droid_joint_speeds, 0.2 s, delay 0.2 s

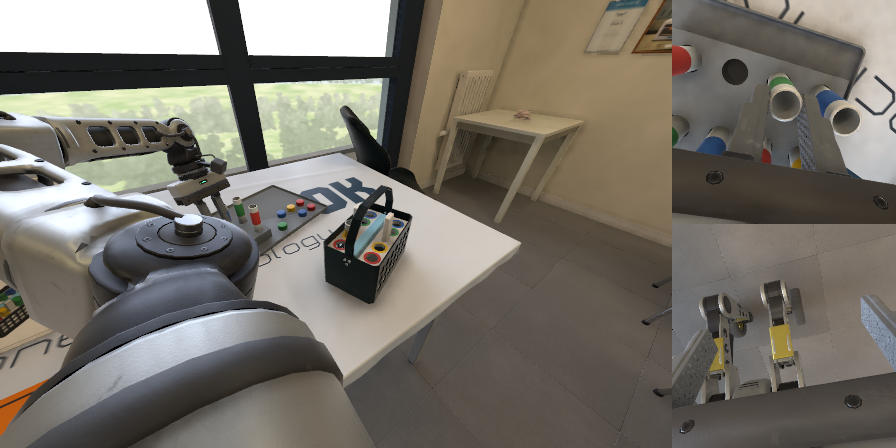R joints 107 49 -70 112 -65 115 -109, 351 -198 1047, 0 0 -100, 0 -100 0, 110. L joints 71 134 -88 90 -61 84 -111, 83 615 865, 12 -24 -96, -90 -44 0, 23. Torso joints 302. Base. Head 58 36. Camera 86 74 1191, 43 69 -59, 85 -53 0

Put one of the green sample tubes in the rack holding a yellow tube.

[0.00, 0.00, 0.00, 0.00, 0.00, 0.00, 0.00, 0.00, -0.13, 0.05, 0.33, -0.03, 0.09, 0.24, 0.05, 1.00, 0.000, 0.000, 0.000, 0.00, 0.00, 0.00]
